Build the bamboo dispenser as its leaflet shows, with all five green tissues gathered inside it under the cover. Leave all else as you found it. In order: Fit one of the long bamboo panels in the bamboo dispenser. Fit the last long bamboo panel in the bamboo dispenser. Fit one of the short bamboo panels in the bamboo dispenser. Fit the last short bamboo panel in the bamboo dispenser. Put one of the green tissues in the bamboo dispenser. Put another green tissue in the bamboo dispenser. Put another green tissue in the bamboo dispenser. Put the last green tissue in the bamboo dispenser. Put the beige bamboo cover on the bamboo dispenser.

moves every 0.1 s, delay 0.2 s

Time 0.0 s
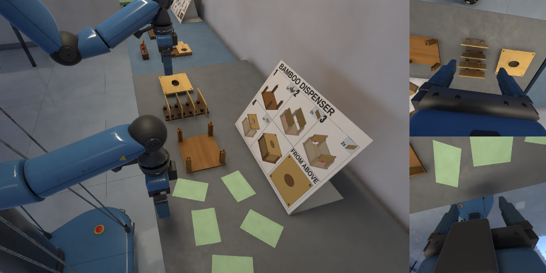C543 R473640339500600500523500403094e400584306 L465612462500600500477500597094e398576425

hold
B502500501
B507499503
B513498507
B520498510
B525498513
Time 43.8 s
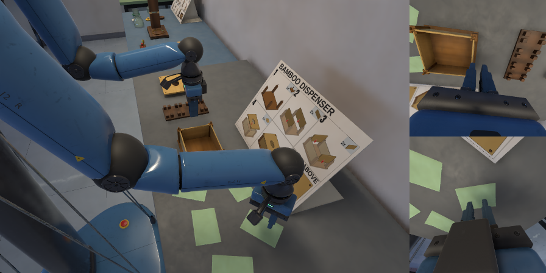C543 R542654330500600500586500449022e465577317 L490634424500600500482500598014e411582415

L485502537501518500540
L485502536501517500534
L485503536501517500500
L485503536500518501500
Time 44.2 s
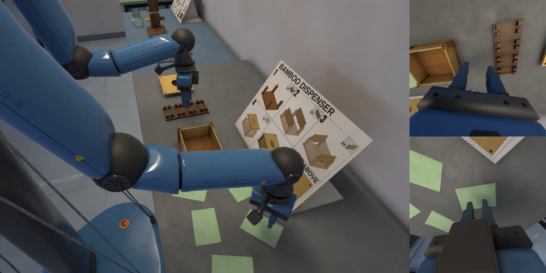C543 R542654330500600500586500449022e465577317 L483635440501600499509500600048e407583417

L484503536500518501500
L485502537501518500500
L485502537501518500500
L485502536501518500500
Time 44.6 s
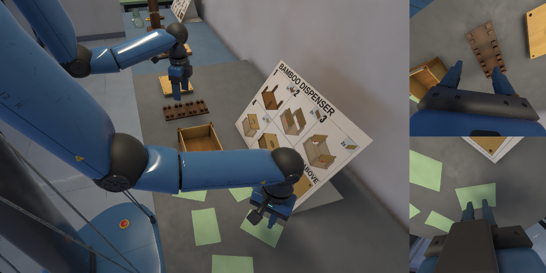C543 R542654330500600500586500449022e465577317 L476636456500600499535501594068e406583420

L485502536501518500500
L485503536500517500500
L485503536500517500500
L485502537501518500500
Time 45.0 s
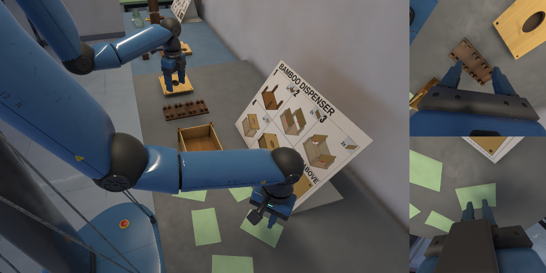C543 R542654330500600500586500449022e465577317 L470637472500600500560500580068e407583423

L484502537501518500500
L485502536501518500500
L485503536501518500500
L485504536500517500500
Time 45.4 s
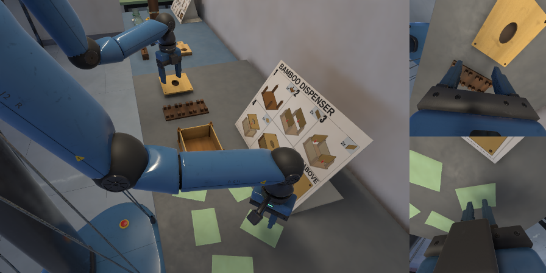C543 R542654330500600500586500449022e465577317 L463638489500600499579500561068e409581430

L486507532500515501500
L489511526501513500500
L492516518501510500500
L495520512501506500500
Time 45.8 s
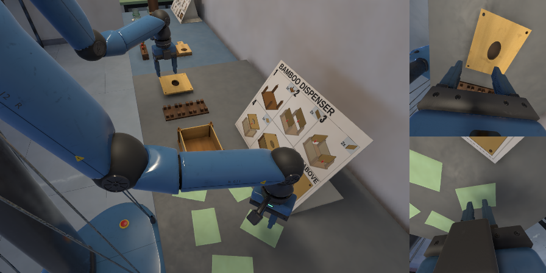C543 R542654330500600500586500449022e465577317 L456641504500600499592500539068e411578439

L497521506
L499518502
L500513500500500500500
hold
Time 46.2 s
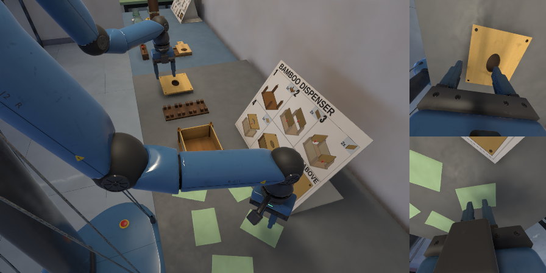C543 R542654330500600500586500449022e465577317 L454649510500600500596500530068e412577444

hold
hold
hold
hold
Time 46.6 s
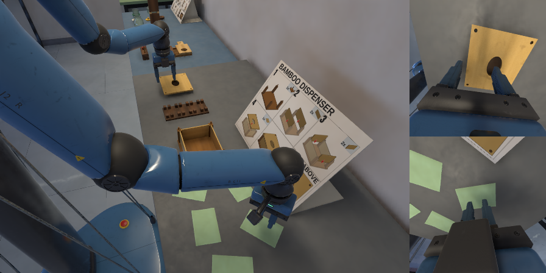C543 R542654330500600500586500449022e465577317 L454653510500600500596500530068e412576444

R500505500
R499512500
R499516500
R500516500
R500514500
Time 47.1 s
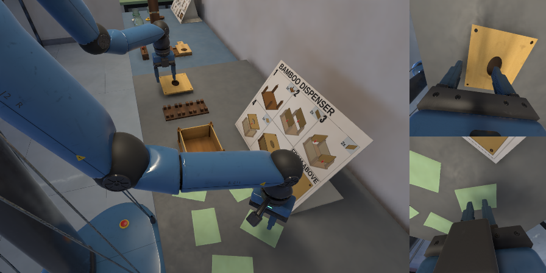C543 R541657330500600500586500449022e465577317 L454653510500600500596500530068e412576444

R499511500
R500506500
R500502500500500500478
R499502500
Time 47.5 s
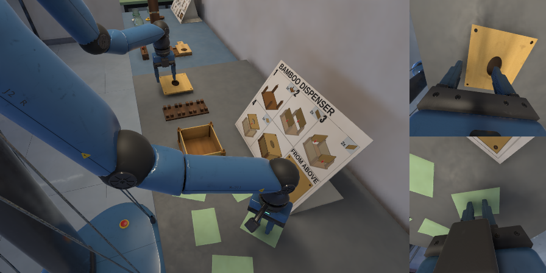C543 R541663330500600500586500449022e467576318 L454653510500600500596500530068e412576444

L500500500
hold
hold
hold
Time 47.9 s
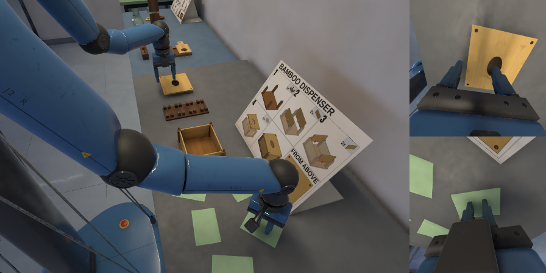C543 R541663330500600500586500449022e468576318 L454653510500600500596500530068e412576444

hold
hold
R499495499
R499485500500501500500
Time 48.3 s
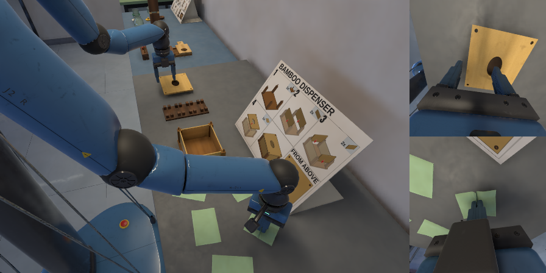C543 R541663330500600500586500449002e468576318 L454653510500600500596500530068e412576444

R499471503500504500500
R496462507500506500500
R490459515500508501500
R483461525500510501500
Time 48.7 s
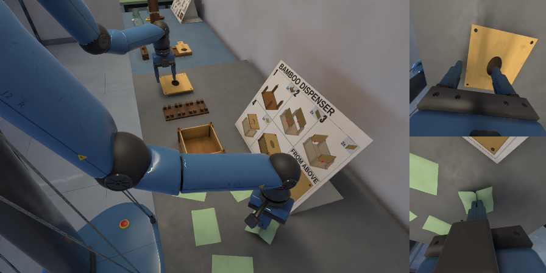C543 R541656330500600500584500446002e465577317 L454653510500600500596500530068e412576444

R479469534500511500500
R476478539500512501500
R474484542500513501500
R473489544500513501500
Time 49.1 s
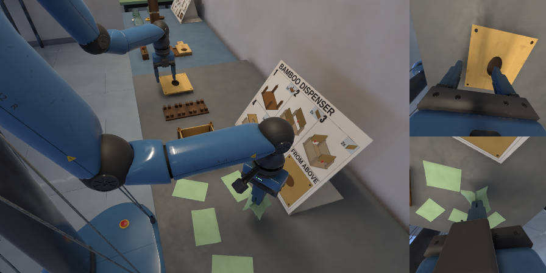C543 R535640341501600500576499435002e457580319 L454653510500600500596500530068e412576444

R472494544501513500500
R472497544501513500500
R471499544501512501500
R472499545500512501500
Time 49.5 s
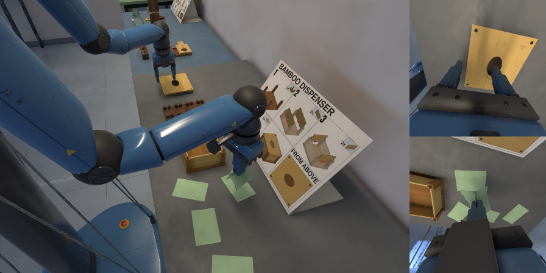C543 R523635360500600499562499421002e452581323 L454653510500600500596500530068e412576444

R472500545500512500500
R473500545501512500500
R473500543501512500500
R475500541501511500500
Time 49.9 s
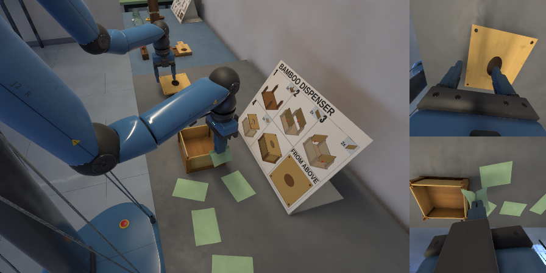C543 R511635379500600499546499411002e450581328 L454653510500600500596500530068e412576444

R479502534501509501500
R484505525500507501500
R490508515500504500500
R495510507501502500500
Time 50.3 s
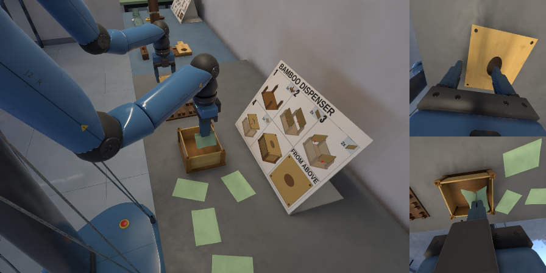C543 R500635397500600500531500405002e449579335 L454653510500600500596500530068e412576444

R499506503
R500502500
hold
hold
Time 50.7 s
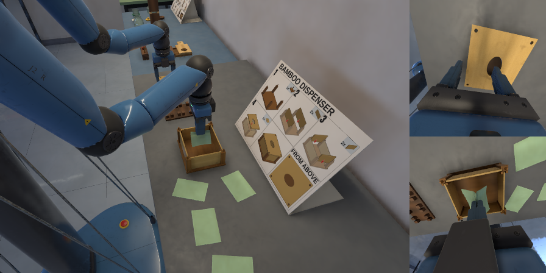C543 R497639401500600500527500404002e449578337 L454653510500600500596500530068e412576444

hold
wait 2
R500508500
R500518500
R500528500
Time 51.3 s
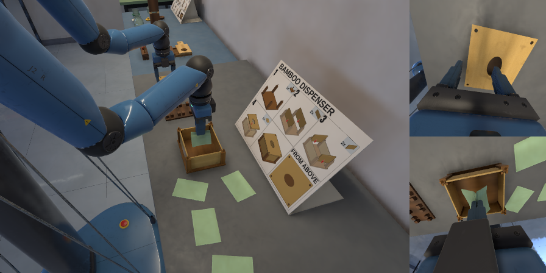C543 R497639401500600500527500404002e449578337 L454653510500600500596500530068e412576444

R500535501
R500533501
R499525500
R499519499
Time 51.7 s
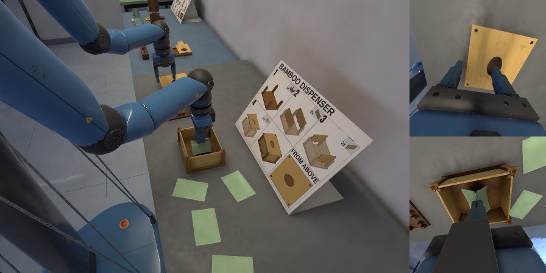C543 R497651401500600500527500404002e450578338 L454653510500600500596500530068e412576444

R500514499500500500534
R500507500
R500503500
hold
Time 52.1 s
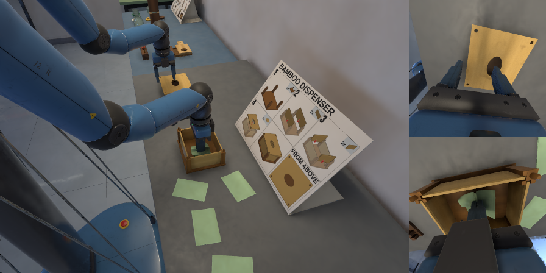C543 R497660401500600500527500404002e452577340 L454653510500600500596500530068e412576444

hold
hold
hold
hold
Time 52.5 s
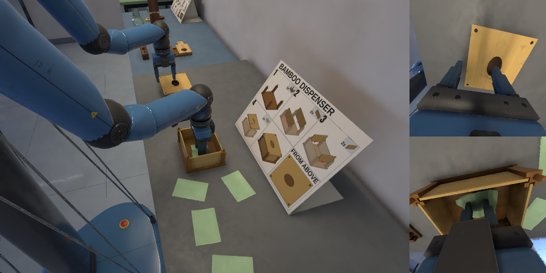C543 R497661401500600500527500404035e452577341 L454653510500600500596500530068e412576444

hold
R500493500
R500485500
R500476500
R500468500
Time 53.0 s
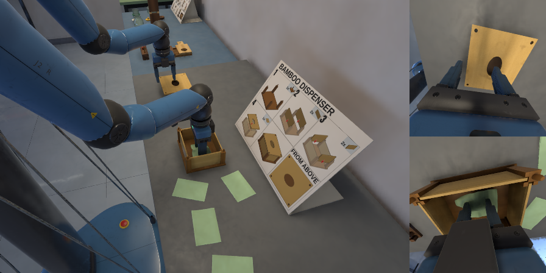C543 R497660401500600500527500404036e452577340 L454653510500600500596500530068e412576444

R500465499
R499467497499498500486
R498475491499492500500
R497484485500487500500
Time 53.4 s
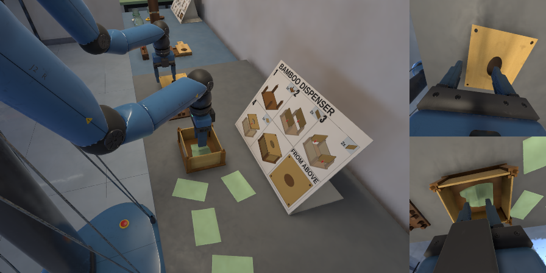C543 R497647401500600500527500404036e450578338 L454653510500600500596500530068e412576444

R496493479500484500500
R496498477500482500500
R496500477500482500500
R495500477500482500500
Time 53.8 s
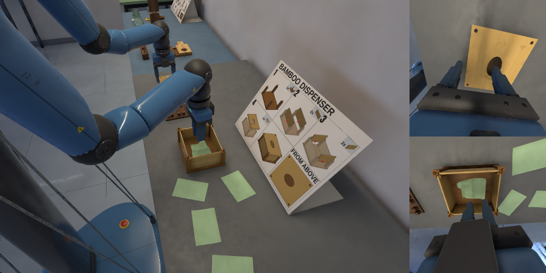C543 R496639395500600500543500410022e446580332 L454653510500600500596500530068e412576444

R495500477499482500500
R496500477499481500500
R496500477500481500500
R496500477500482500500
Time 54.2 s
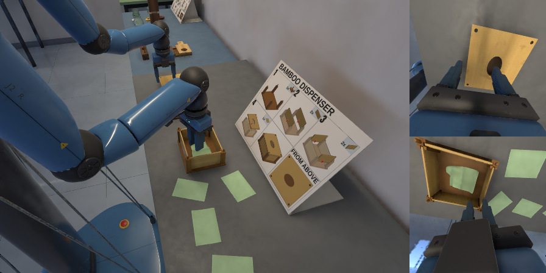C543 R494639385500600500567500426022e441583324 L454653510500600500596500530068e412576444

R495500477500482500500
R495500477500482500500
R496500477499482500500
R496502477499482500500
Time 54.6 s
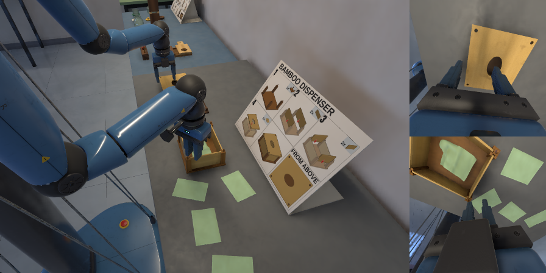C543 R492639375500600500585500448022e436584318 L454653510500600500596500530068e412576444

R496509479500483500500
R496516482500486500500
R497522488500491500500
R499525495500496500500
